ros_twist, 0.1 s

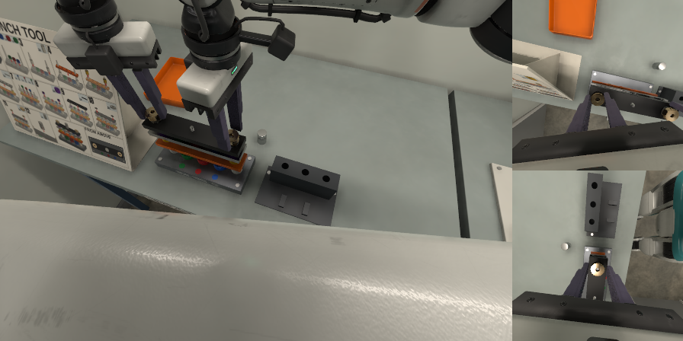R 388 79 173, 0 0 -100, -95 31 0, 43. L 436 256 171, 0 0 -100, 11 -99 0, 31. Base. Head 5 62. Camera 134 5 508, 47 4 -88, 9 -100 0

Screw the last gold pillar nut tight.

right_twist: {linear: {x: 0.000, y: 0.000, z: 0.000}, angular: {x: 0.00, y: 0.00, z: 0.00}}
right_gripper: {position: 0.021}
left_twist: {linear: {x: 0.000, y: 0.000, z: 0.000}, angular: {x: 0.00, y: 0.00, z: -0.02}}
left_gripper: {position: 0.043}
cmd_vel: {linear: {x: 0.000, y: 0.000}, angular: {z: 0.00}}
head: {pan: 0.00, tilt: 0.00}
